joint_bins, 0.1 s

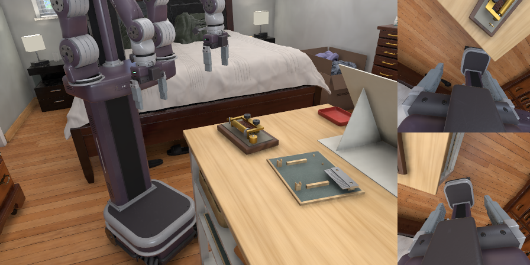R joints -15 5 23 122 0 30 15, 335 -115 184, 0 0 -100, 0 -100 0, 94. L joints 7 1 18 122 0 39 -8, 342 224 227, 0 0 -100, -1 -100 0, 94. Torso joints 699. Base. Camera 1070 -653 505, -63 64 -45, 74 67 -7

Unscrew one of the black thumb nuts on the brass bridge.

128 128 128 128 128 128 128 255 128 128 128 128 128 128 128 255 128 127 148 116
